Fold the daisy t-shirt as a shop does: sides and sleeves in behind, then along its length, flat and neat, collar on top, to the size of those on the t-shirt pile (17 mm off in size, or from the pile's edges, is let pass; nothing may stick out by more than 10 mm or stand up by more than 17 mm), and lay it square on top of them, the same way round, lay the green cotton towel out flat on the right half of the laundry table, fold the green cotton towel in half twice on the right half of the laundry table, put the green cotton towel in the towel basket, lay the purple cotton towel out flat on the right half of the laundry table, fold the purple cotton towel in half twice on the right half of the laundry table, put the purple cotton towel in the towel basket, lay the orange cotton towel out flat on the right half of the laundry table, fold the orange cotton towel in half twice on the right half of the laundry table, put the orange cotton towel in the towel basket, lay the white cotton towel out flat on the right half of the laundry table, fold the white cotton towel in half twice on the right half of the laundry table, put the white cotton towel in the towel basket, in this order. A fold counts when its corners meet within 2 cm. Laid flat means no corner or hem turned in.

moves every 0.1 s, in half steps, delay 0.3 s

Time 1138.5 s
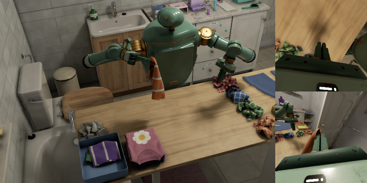C537 R501701577590509457466450420002e404734640 L603758599466592483445495583004e662749652

Re509528481
Re509530481
Re512530478
Re516534475
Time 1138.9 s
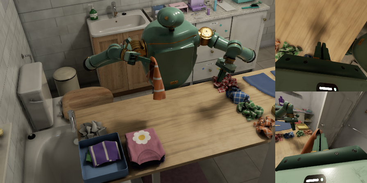C537 R501701577590509457466450420002e405737638 L603758599466592483445495583004e662749651

Re521540469
Re527544463
Re534548457
Re541550453
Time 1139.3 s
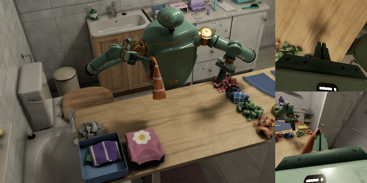C537 R501701577590509457466450420002e408744633 L603758599466592483445495583004e662749651

Re549548451
Re554546449
Re547534460
hold
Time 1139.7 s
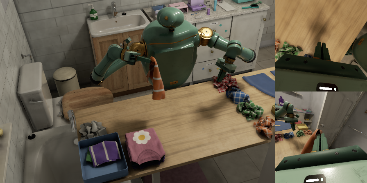C537 R501701577590509457466450420002e415754624 L603758599466592483445495583004e662749651

hold
hold
hold
hold
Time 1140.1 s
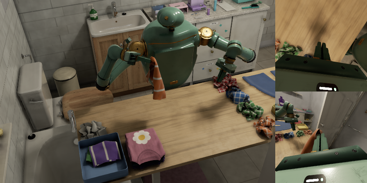C537 R501701577590509457466450420002e424761616 L603758599466592483445495583004e662749652

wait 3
R505498496506504498500 L493496498499498502530
R512498492514510498500 L486490496495496504500
R522498490522516496500 L481486493493494506500
R527496486526520495500e481446493 L476484490491494507500
